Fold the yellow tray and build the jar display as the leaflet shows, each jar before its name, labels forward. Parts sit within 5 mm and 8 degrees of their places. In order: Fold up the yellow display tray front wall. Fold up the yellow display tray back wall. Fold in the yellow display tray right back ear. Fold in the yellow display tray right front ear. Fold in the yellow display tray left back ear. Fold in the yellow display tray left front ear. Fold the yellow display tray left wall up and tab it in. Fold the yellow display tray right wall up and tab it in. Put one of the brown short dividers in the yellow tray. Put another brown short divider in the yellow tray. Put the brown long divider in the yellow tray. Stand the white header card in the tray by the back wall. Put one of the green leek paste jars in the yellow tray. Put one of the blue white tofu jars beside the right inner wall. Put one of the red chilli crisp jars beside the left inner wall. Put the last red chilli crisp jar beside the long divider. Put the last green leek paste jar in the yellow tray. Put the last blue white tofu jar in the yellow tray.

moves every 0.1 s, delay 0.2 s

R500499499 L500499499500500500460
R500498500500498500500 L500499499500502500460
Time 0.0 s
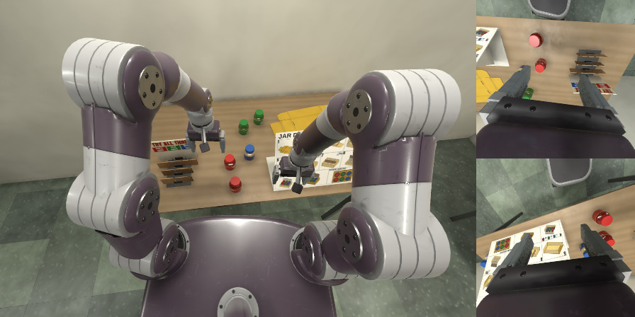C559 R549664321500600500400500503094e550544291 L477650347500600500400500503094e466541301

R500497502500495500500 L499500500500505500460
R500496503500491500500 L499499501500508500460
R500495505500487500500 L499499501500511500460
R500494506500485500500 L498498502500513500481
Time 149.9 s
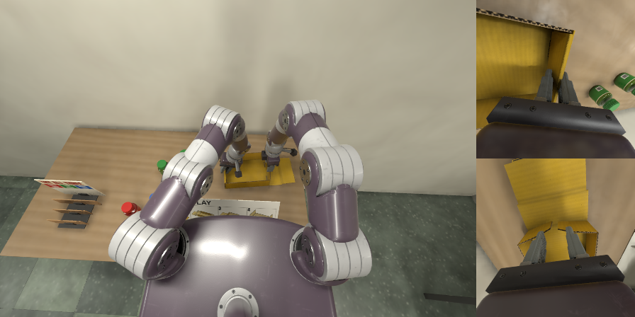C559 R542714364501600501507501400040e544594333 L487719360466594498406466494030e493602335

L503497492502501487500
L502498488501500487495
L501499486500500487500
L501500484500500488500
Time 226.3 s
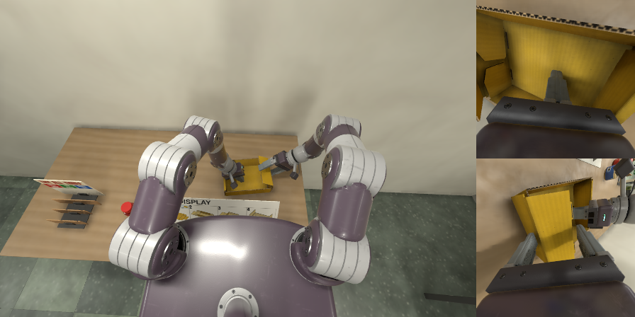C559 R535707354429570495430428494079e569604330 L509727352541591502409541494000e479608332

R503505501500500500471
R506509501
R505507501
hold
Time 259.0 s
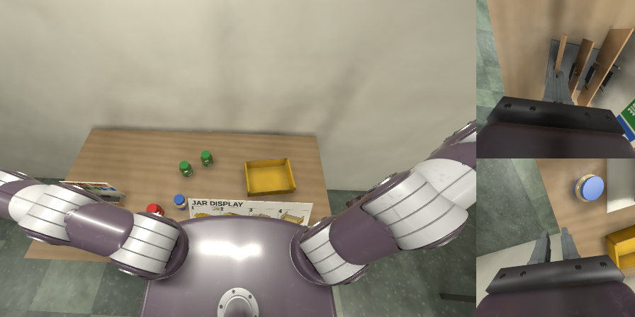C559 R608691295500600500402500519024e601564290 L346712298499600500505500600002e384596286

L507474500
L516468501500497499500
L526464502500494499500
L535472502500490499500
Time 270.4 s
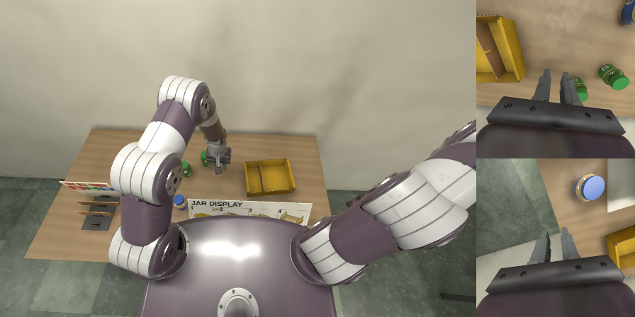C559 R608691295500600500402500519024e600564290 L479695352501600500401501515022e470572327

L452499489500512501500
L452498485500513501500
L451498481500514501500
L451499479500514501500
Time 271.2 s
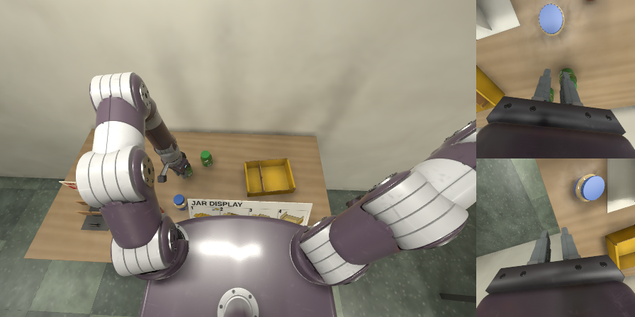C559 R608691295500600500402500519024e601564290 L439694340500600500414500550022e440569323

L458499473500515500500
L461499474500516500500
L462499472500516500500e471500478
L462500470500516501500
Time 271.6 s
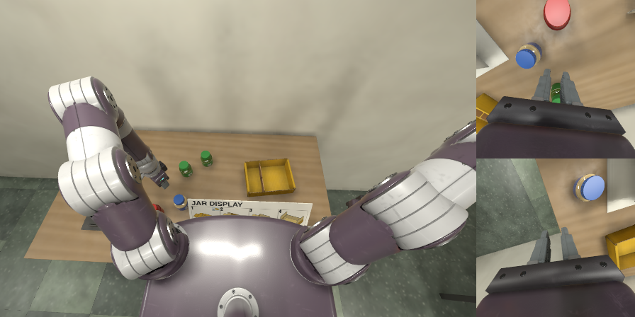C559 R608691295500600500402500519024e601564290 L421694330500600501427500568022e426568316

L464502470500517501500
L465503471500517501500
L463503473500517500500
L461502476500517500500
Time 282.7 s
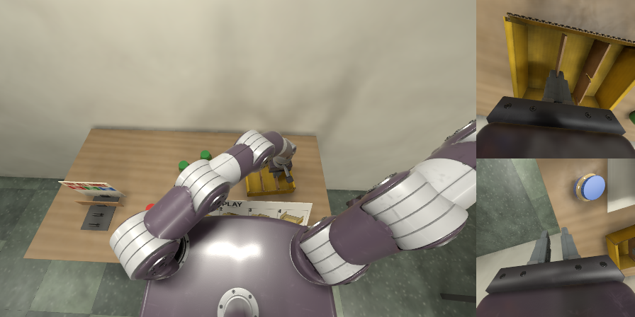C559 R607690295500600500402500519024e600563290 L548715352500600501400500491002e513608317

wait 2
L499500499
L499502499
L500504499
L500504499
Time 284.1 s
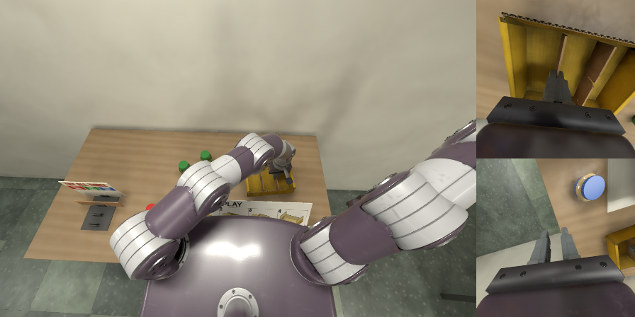C559 R607690295500600500402500519024e600563290 L548718351500600501400500491002e513611317

L499499499
hold
hold
hold
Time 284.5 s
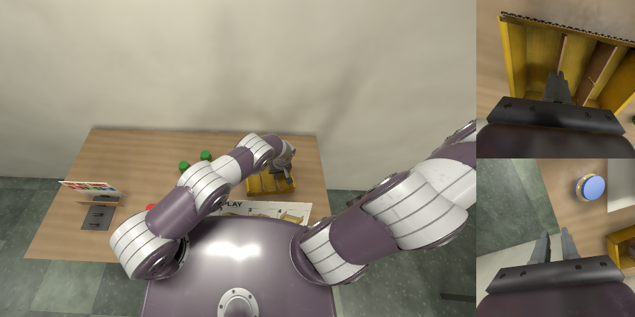C559 R607690295500600500402500519024e600563290 L548718351500600500400500491002e513611317

hold
hold
hold
L499500498
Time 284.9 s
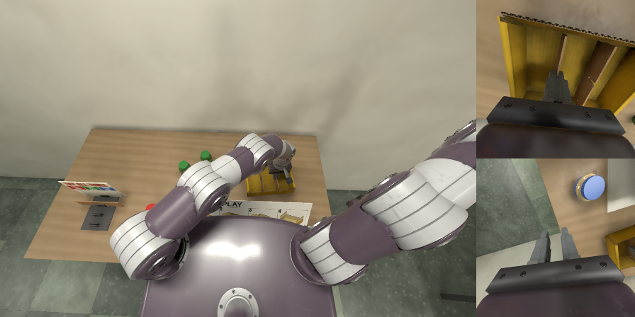C559 R607690295500600500402500519024e600563290 L548718351500600500400500491002e513611317

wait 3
L499499499
L499498499
hold
L498498500
hold
L498500499
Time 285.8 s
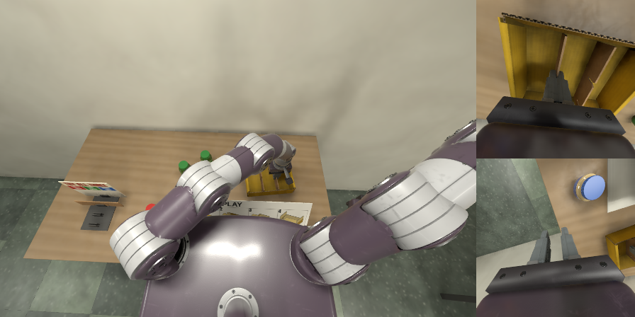C559 R607690295500600500402500519024e600563290 L548718351500600501400500491002e513610317

hold
L499501499
hold
hold
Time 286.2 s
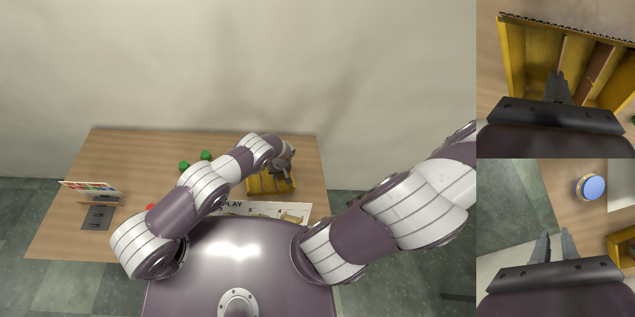C559 R608690295500600500402500519024e600563290 L548718351500600500400500491002e513611317

L499500499
hold
L499499499
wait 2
L499499499501500500520
hold
L499499499500500500500
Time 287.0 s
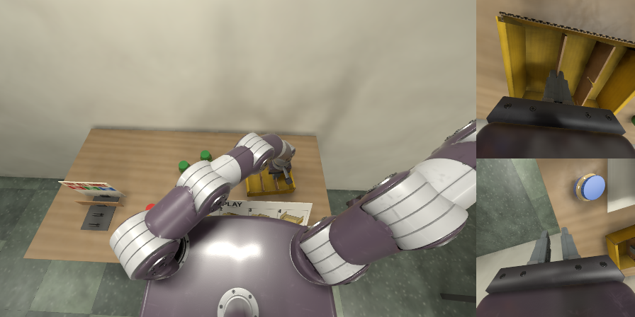C559 R607690295500600500402500519024e600563290 L548718351500600501400500491022e513610317

hold
hold
hold
L500495499
L500490499
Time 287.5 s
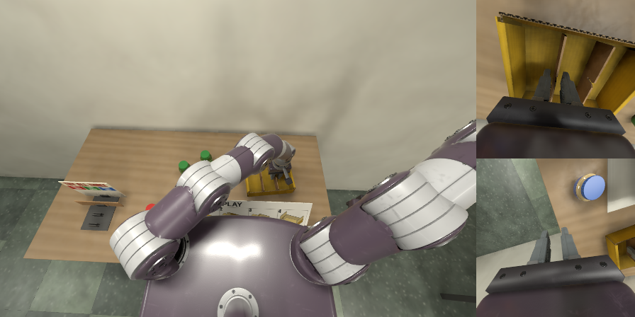C559 R607690295500600500402500519024e600563290 L547718351500600501400500491022e513611317

L499485500
L499482500499500500500
L499477499
L498473498
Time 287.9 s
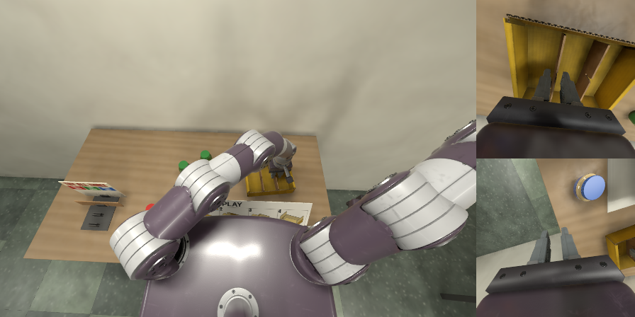C559 R607690295500600500402500519024e600563290 L548713351500600500400500491022e513606317

L494471497
L489472496
L481476497500501500500
L473481498500503500500
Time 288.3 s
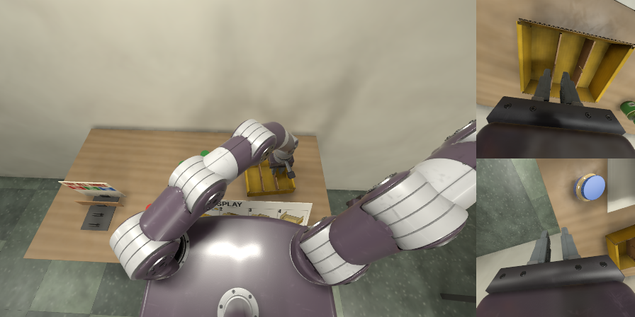C559 R607690295500600500402500519024e600563290 L545701351500600500400500491022e511593317

L465488499500504501500
L460493500499505501500
L455494501499506500500
L452494502500506500500
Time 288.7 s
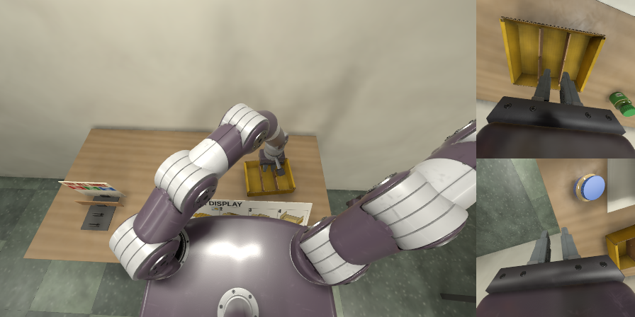C559 R607690295500600500402500519024e600563290 L532696351500600500400500497022e504583318

L448495503500506501500
L445496504500506501500
L443498505500506501500
L444500504500506501500
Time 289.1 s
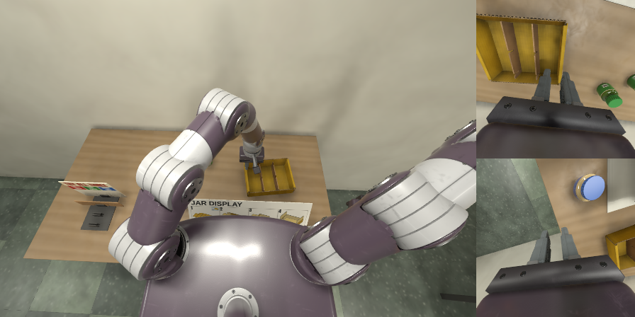C559 R608690295500600500402500519024e600563290 L511694352501600500400501506022e492576322

L444499503500506501500
L445498502500506501500
L448498499500506501500
L451498497500507501500
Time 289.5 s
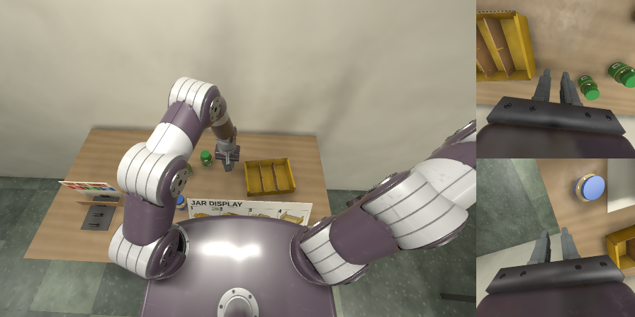C560 R608690295500600500402500519024e600564290 L488694354501600500401500515022e478573326

L452499494500510501500
L452501490500512501500
L451501486500512501500
L450501483500512501500
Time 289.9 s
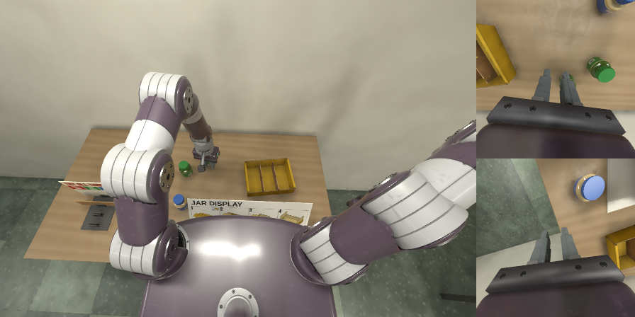C559 R608690295500600500402500519024e600564290 L467693352500600500404500529022e464571327

L450500479500512501500
L450500476500512501500
L452502474500512501500
L453503473500512501500
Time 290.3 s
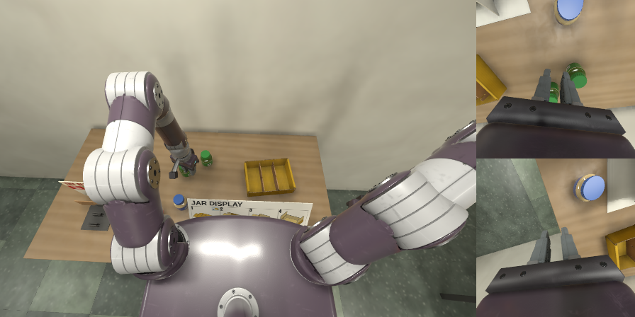C559 R608690295500600500402500519024e601564290 L447694344500600500411500545022e449569325

L455502473500512500500
L456500474500513500500
L458499476500514501500
L460500477501515501500
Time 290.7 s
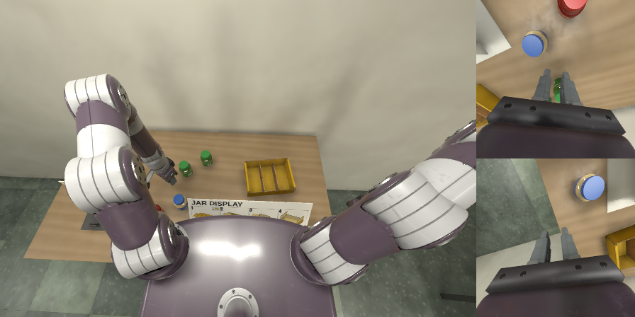C559 R608690295500600500402500519024e601564290 L428694333501600501421500561022e433568319

L463501478502516501500
L464502478502517501500
L465503476502517501500
L465503475502516501500
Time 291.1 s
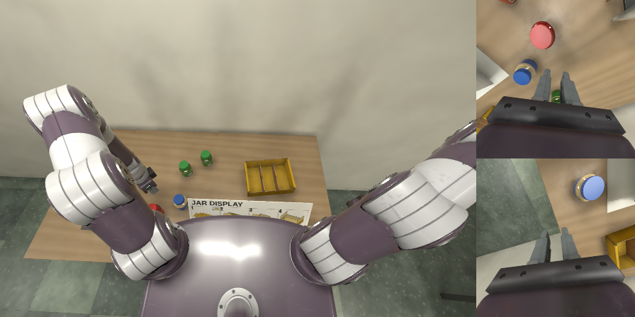C559 R608690295500600500402500519024e601564290 L412694325500600503437498578022e421569310

L465502476502517501500
L465502479502517502500
L464502483502516502500
L462503485502516502500
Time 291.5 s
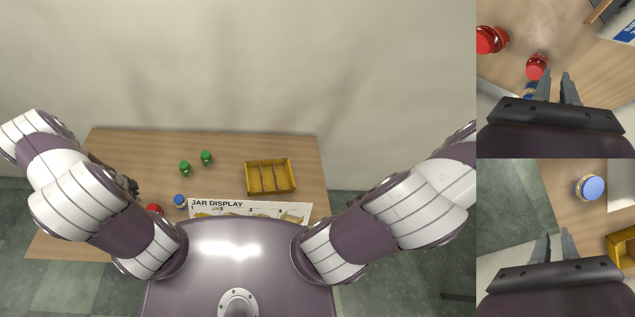C559 R608690295500600500402500519024e601564290 L397695316501600506459495591022e414572298

L458504488502516502500
L454506491502515502500
L451509493502514502500
L450511495503514502500
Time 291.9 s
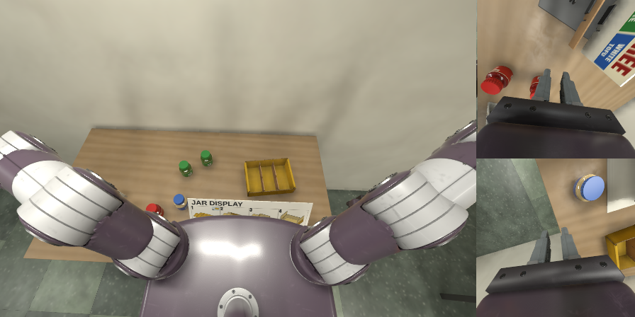C559 R608690295500600500402500519024e601564290 L380697311501600510481491598022e405577291

L451513499503513502500
L454515503502511502500
L459517509501508502500
L466517513501504502500
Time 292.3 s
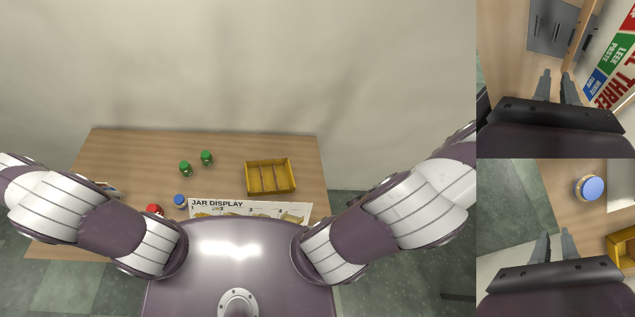C559 R608690295500600500402500519024e601564291 L359703311502599513500487599022e396589288

L476514513e495532504
L484510510500501501500
L493504506
hold
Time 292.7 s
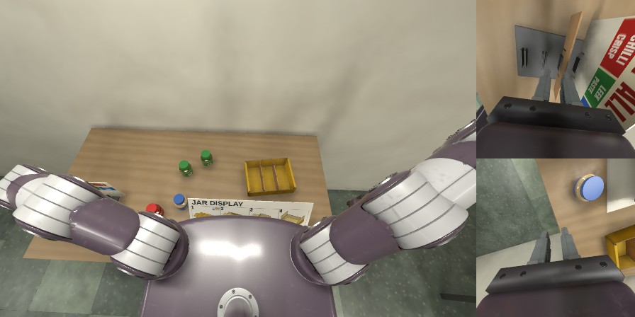C559 R608689295500600500402500519024e601562290 L348708315502599513504487599022e392601289

hold
hold
hold
hold
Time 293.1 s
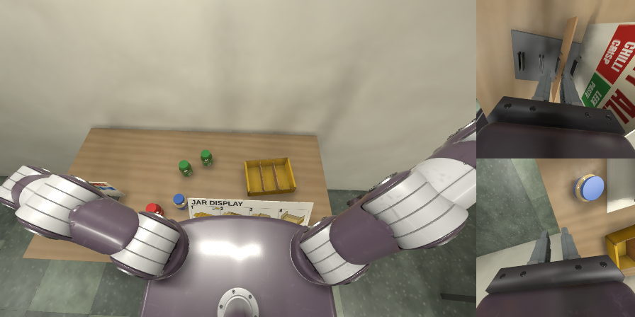C559 R608689295500600500402500519024e601563290 L348709316501599513504487599022e392602290

L501500500
L502500500
hold
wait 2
L500498502500500501500
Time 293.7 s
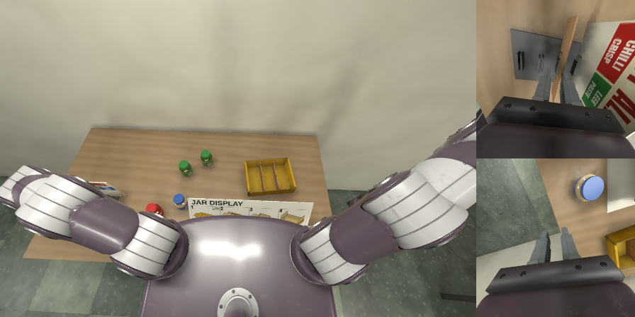C559 R608689295500600500402500519024e601563290 L348709316501599513504487599022e392602290

L501498504
L501500506499501501500
L500502507
L499505506499500500500
L499508503
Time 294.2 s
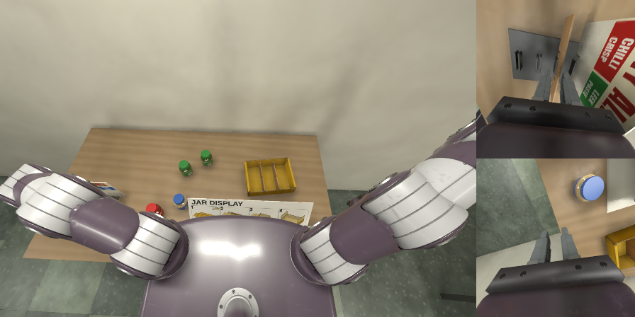C559 R608689295500600500402500519024e601563290 L348709319500599512505488599022e392602292

L499508501499500500500
L501508501
L501506501
L500503501
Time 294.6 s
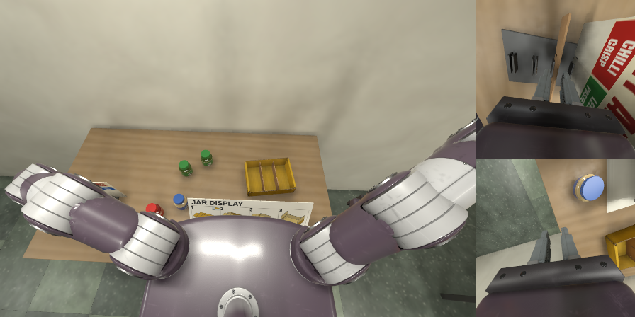C559 R608689295500600500402500519024e601563290 L348713320500599511505489599022e392607293

L501501500
hold
hold
hold
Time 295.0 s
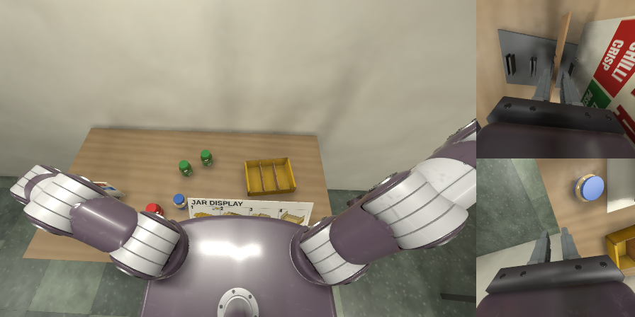C559 R608689295500600500402500519024e601563290 L348714320500599511505489599022e392608293

L500500499
L500501498
L501501497
L501500497
hold
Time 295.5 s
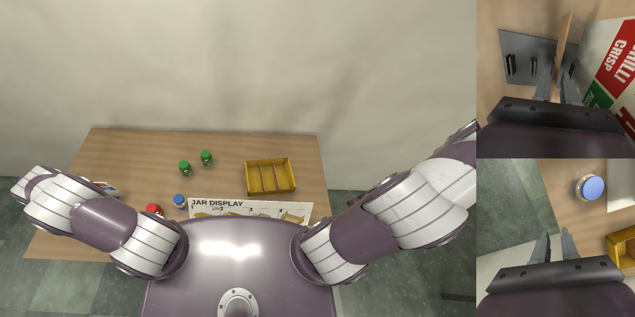C559 R608689295500600500402500519024e601563290 L348715320500599511505489599022e392608293

hold
hold
L500499500500500500496
hold
L501499499500500500496
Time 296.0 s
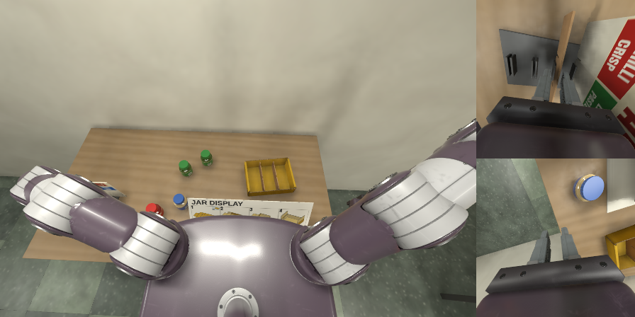C559 R608689295500600500402500519024e601563290 L348715320500599511505489599021e392608293

L501499499
L500499499500500500496
hold
L501499500500500500497
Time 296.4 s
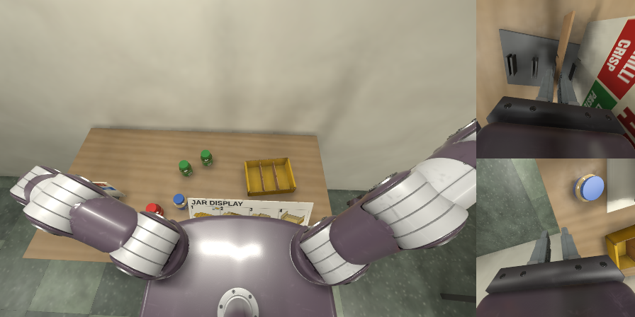C559 R608689295500600500402500519024e601563290 L348715320500599511505489599010e392608293

L501499500
L501499499500500500497
hold
hold
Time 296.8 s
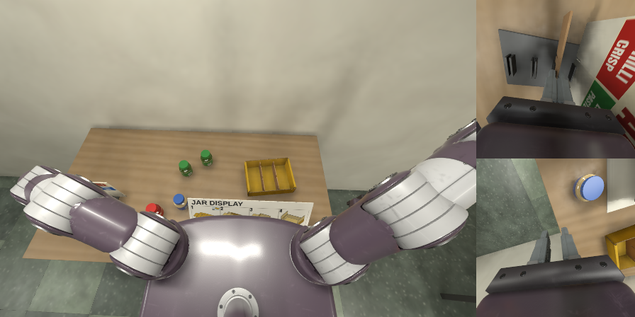C559 R608689295500600500402500519024e601563290 L348715320500599510505490599002e392608293

hold
hold
L501499499501500500508
hold
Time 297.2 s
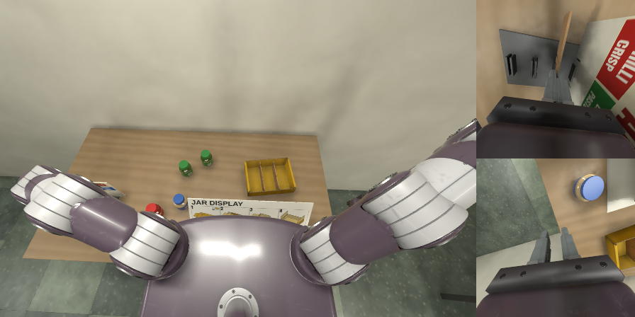C559 R608689295500600500402500519024e601563290 L348715320500600510505490599002e392608293

hold
hold
L501497498
L501495498
L501493497
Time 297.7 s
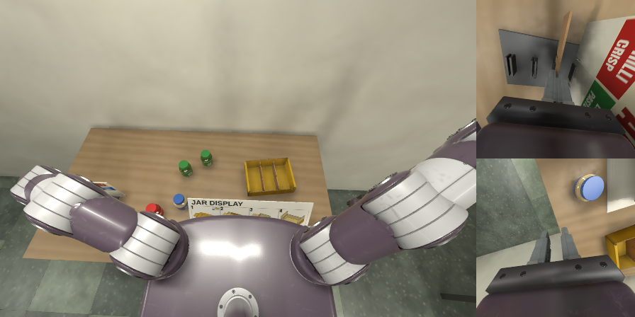C559 R608689295500600500402500519024e601563290 L348715320500599510505490599003e392608293

L501498499
L501499498
hold
hold
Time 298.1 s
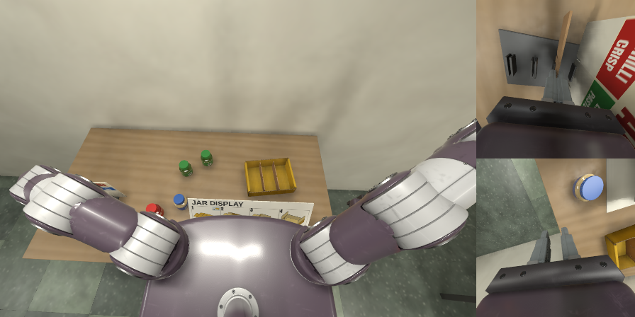C559 R608689295500600500402500519024e601563290 L348715320500599510505490599003e392608293

hold
hold
L500498498499500500509
L500498498498500500500
hold
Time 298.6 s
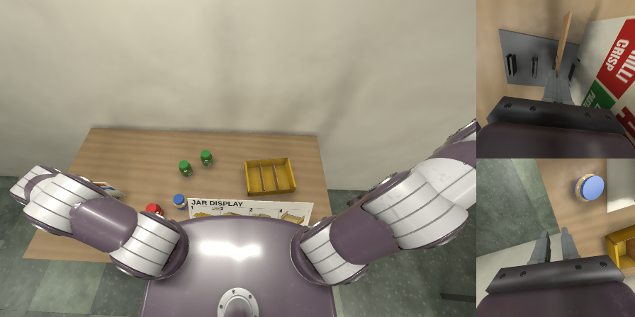C560 R608689295500600500402500519024e601563290 L348715320500599510505490599003e392608293

hold
hold
hold
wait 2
L500498499
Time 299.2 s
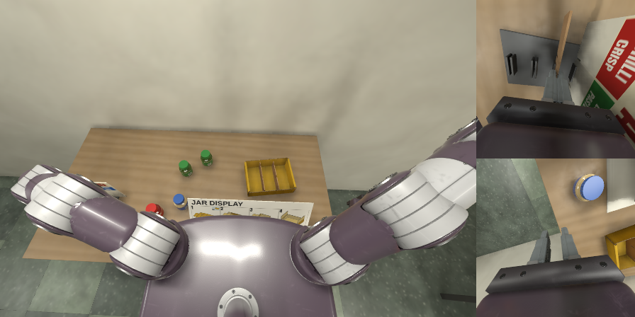C559 R608689295500600500402500519024e601563290 L348715320500600508505492600003e392608293

hold
L500497499
L500496499
L500495499
L500493499
L500491499
L500491499
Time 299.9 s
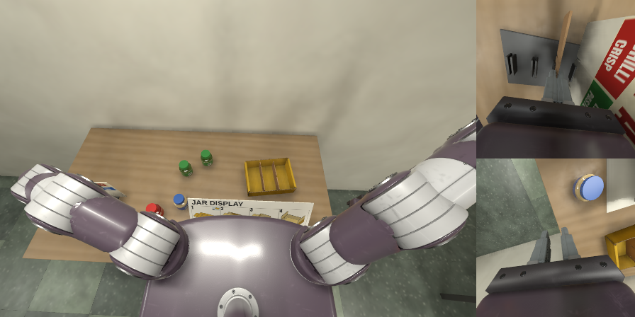C560 R608689295500600500402500519024e601562290 L348714320500600508505492600003e392607294

L501492499
L501492499
L501493499
L501494499
